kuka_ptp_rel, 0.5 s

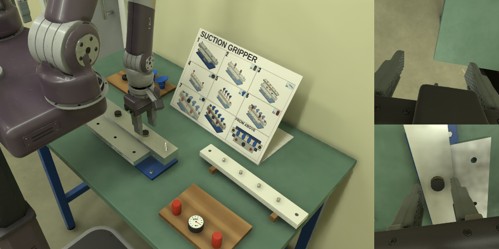R joints -15 32 49 113 0 -14 -76, 269 -133 136, 0 0 -100, -100 0 0, 42. L joints 60 19 29 102 0 30 -60, 241 499 292, 0 0 -100, 0 -100 0, 94. Torso joints 932. Base. Camera -219 -786 838, 54 53 -65, 70 -71 0

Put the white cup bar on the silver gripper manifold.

R: PTP_REL {A1 17.30, A2 -1.98, A3 -4.80, A4 -1.30, A5 1.55, A6 7.93, A7 -18.85}
R: GRIP(73.7)
L: PTP_REL {A1 0.05, A2 0.05, A3 -0.01, A4 -0.06, A5 0.03, A6 0.03, A7 -0.07}
